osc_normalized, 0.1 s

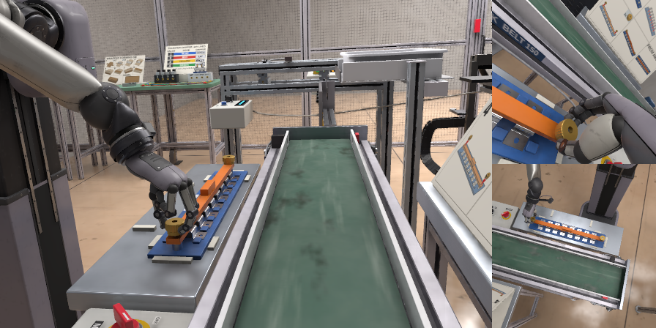R 446 -398 890, -1 1 -100, 95 -32 -1, 22, tips 11 22 104, 21 57 105, 5 57 105, -8 35 47. Base. Camera 655 -964 1138, -16 95 -26, 99 15 -5

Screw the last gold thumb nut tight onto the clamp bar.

[-0.001, -0.009, 0.000, 0.002, 0.007, -0.280, 0.82, 0.007, -0.007, 0.004, 0.000, 0.000, 0.000, 0.000, 0.000, 0.000, -0.006, 0.006, -0.005, 0.000, 0.000, 0.000]
